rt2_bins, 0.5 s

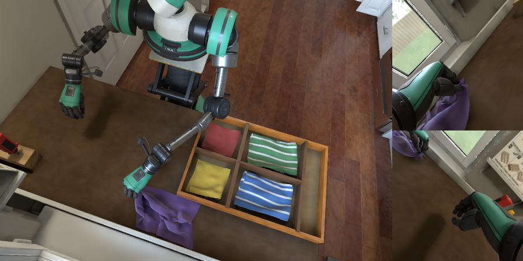R 484 -277 868, 13 3 -99, 98 17 14, 6, tips 15 37 124, 21 58 125, 4 57 125, -12 58 122, -28 60 109. L 704 32 794, 30 -17 -94, -81 47 -35, 0, tips 18 -40 126, 22 -50 126, 4 -45 125, -12 -47 122, -28 -49 109. Base. Camera 877 292 1764, -47 -8 -88, -29 95 7

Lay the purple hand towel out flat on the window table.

0 128 128 128 128 128 128 239 128 128 128 128 128 128 128 128 128 128 128 128 128 128 128 128 128 128 128 128 128 255 128 128 128 128 128 128 128 128 128 128 128 128 128 128 128 128 111 128
